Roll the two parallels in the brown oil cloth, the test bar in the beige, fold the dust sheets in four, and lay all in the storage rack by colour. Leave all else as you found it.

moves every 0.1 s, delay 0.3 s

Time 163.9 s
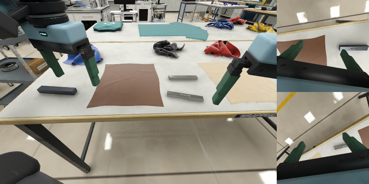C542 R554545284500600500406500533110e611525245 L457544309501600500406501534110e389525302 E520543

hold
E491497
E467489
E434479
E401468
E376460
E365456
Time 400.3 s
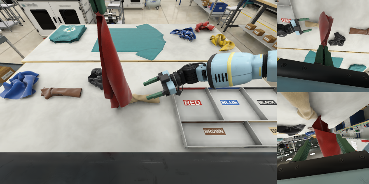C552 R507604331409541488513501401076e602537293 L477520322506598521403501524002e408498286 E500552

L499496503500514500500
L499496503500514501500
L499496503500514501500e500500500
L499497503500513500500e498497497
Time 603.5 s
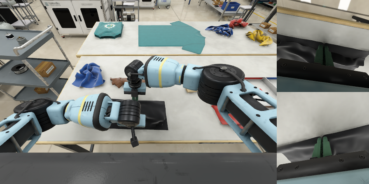C552 R494635335499599485600500494004e557560303 L492635300502598518400501506003e414585291 E500552

hold
L499503500
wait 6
R501504500
hold
R501503500
hold
hold
hold
hold
R501504500 L499504500
hold
R501503500 L499503500
hold
hold
hold
hold
R501504500
hold
R501503500
L499504500
hold
L499503500
R501504500
hold
R501503500
hold
hold
L499504500
hold
R501504500 L499503500
hold
hold
R501503500
hold
hold
hold
L499504500
R501504500
L499503500
hold
R501503500
hold
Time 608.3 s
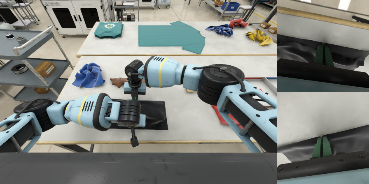C552 R494635335499599484600500494004e557560302 L492635300502598518400501506003e414585291 E500552

hold
R501499500 L499499500
R500493501 L499494500
R500485501 L500485500500500500495
R501478499 L500479500
R501476499 L500477500
R501477499 L501476499e503487507
R500477499 L501476500e504480510
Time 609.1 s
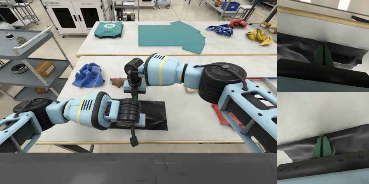C552 R494630335499599484600500494004e558557303 L491630299502598518400501506002e414583292 E500552

R499476500 L502476501e503474512
R499476501 L501476500e502472512
R499476501 L500476500e501472511
R500477500 L499477501e500476508
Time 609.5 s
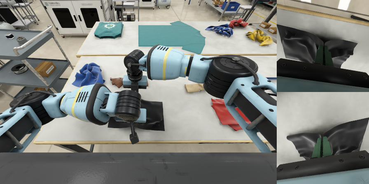C552 R494620335499599484600500494004e560552304 L492620299501598518400500506002e415575296 E500552

R501477500 L498477501e499476506
R501476500 L498476500e499474506
R501475500 L499476500e500476505
R500474500 L500477500e501475505
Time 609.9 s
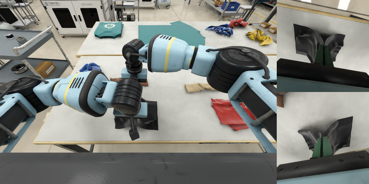C552 R494610335499599484600500495004e560546304 L492609300502598518400500506002e415564300 E500552

R499474500 L500475500e500471504
R499476500 L499475500e500476502
R499477501 L500476500e501482501
R500483501 L500483500e501485501
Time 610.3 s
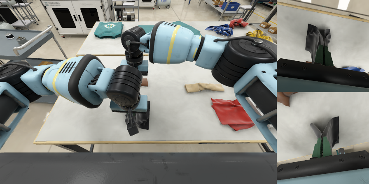C552 R494598335499599484600500494004e561540304 L491599300501598518400500506002e415552302 E500552

R501490501 L500488500e500486501
R501495500 L500493500e500491500
R500498500
hold
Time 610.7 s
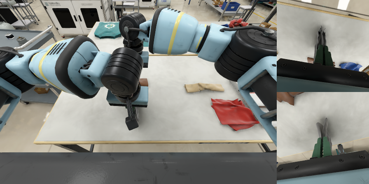C552 R494590335499599484600500495004e561536304 L491590300501598518400500506002e415545303 E500552

hold
hold
hold
hold
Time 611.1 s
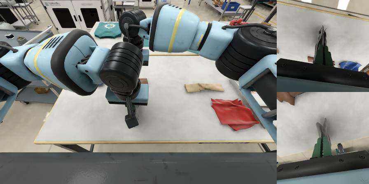C552 R494589335499599484600500494004e560536304 L491589300501598518400500506002e415544303 E500552

hold
hold
hold
hold
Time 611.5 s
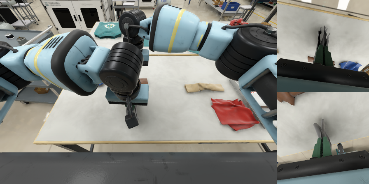C552 R494589335499599484600500494004e560536304 L491589300501598518400500506002e415544303 E500552

hold
hold
R505502500 L506502500
R510504500 L513504501
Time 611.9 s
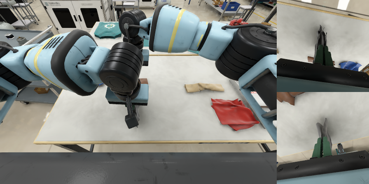C552 R494589335499599484600500494004e560536304 L491589300501598518400500506002e415544303 E500552

R517507502 L521508501
R521511503500499500500 L526512501500499500500
R522516502500498500500 L525516501500498500500
R520519501500496500500 L521518501500496500500
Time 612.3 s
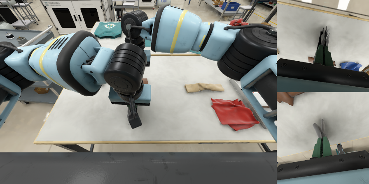C552 R497590335499599484600500494004e565537304 L495590300501598518400500506002e421545304 E500552

R514516501500496500500 L515516501500496500500
R508512501 L510511501
R504506501500499500500 L505506501500499499500
R501502500
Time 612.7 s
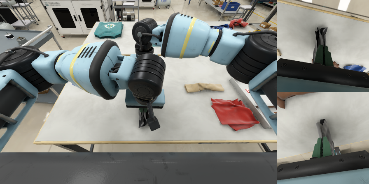C552 R506597336499599484600500498004e571540303 L505597300500598517400500501002e430549305 E500552

hold
hold
hold
hold
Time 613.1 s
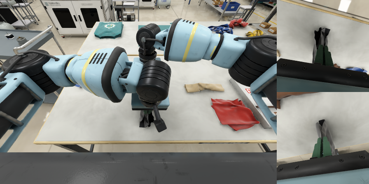C552 R507599336500599484600500500004e572541303 L507599301501598518400501500002e431550305 E500552

B501497500
B501491500
B501484500
B501478499
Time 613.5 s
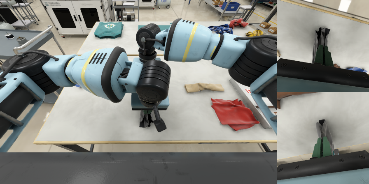C552 R507599336500599484600500500004e573541304 L507599301501598518400501500002e431550305 E500552

B502473499
B502469499
B502467499
B502467499
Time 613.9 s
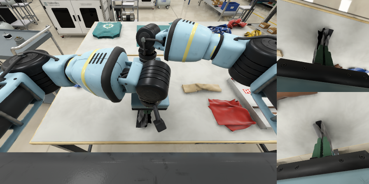C552 R507599336500599484600500500004e574541304 L507599301501598518400501500002e433550305 E500552

B502469500
B502473500
B501478499
B501485499
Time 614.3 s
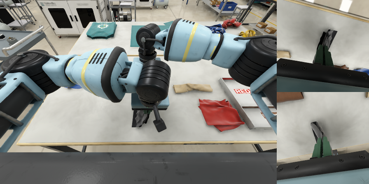C552 R507599336499599484600500500004e574541304 L507599301500598518400500500002e432550305 E500552

B501492500
hold
hold
hold
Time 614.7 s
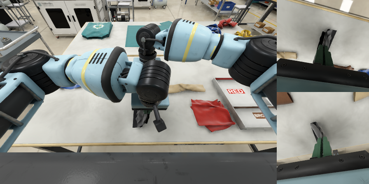C552 R507599336499599484600501500004e572541304 L507599301500598518400500500002e431550305 E500552

hold
hold
hold
hold
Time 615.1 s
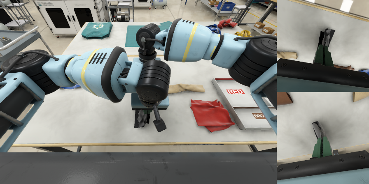C552 R507599336500599484600500500004e572541303 L507599301501598518400501500002e431550305 E500552

hold
R504502500 L505502500
R509504500 L510504500
R516507500 L516508500
R520509500 L520510499
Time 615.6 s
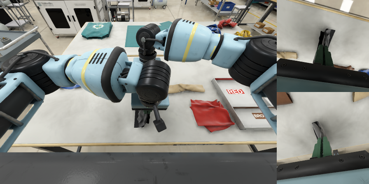C552 R507599336500599484600500500004e573541303 L507599301501598518400501500002e432550305 E500552

R522511499 L522512499
R522511499 L522513500
R521512499 L522513501
R521514500 L522513501
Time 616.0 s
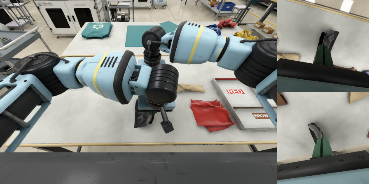C552 R514603336500599484600500500004e580543302 L514603300500598517400500500002e440553304 E500552

R521517500 L521516501
R520519500 L520518500
R519519499 L521519500
R519518500 L521519500
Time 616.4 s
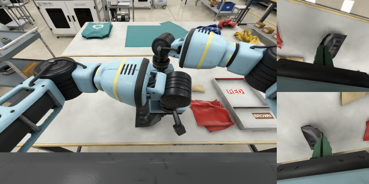C552 R524608336499599484600500500004e587546300 L524609301500598517400500500002e449556303 E500552

R519519501 L520519499e519506494
R519520501 L519518499
R517520501 L517519499500500499500
R517520501 L516519499499500498500
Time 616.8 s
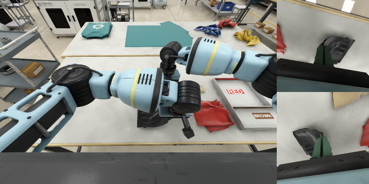C552 R532617336500599484600500500004e593550297 L533617301500598517400500500002e457560300 E500552

R516520501 L515519500499500497500
R516520501 L514519500
R512516501 L512516500500500498500
R508510501 L508511500
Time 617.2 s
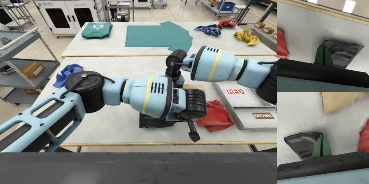C552 R540626336500599484600500500004e597554295 L540625300502599517400502500002e463565297 E500552

R504505500
hold
L500500500
R500500501
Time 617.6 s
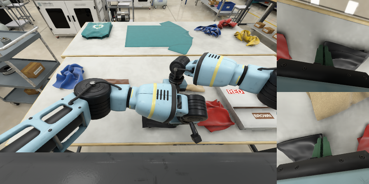C552 R544632336499599484600500500004e599557294 L545632300504599516400504500002e466568295 E500552

hold
hold
hold
R499500500 L499500499
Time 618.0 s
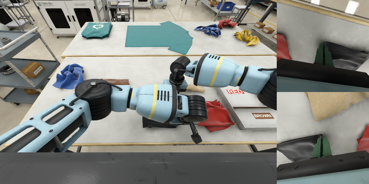C552 R545632337500599484600500500004e599557294 L545632300504599517400504500002e466568295 E500552

hold
hold
L500500499499500500500
hold
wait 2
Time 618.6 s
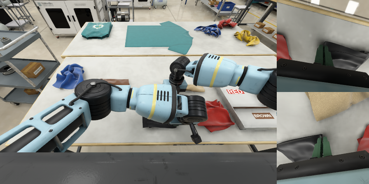C552 R544632336500599484600500500004e599557294 L544632300504599516400504500002e466568295 E500552

L500500500500500500515
L500500500500500500504
R500500500500500500514 L500500500500500500508
R500500500500500500509
hold
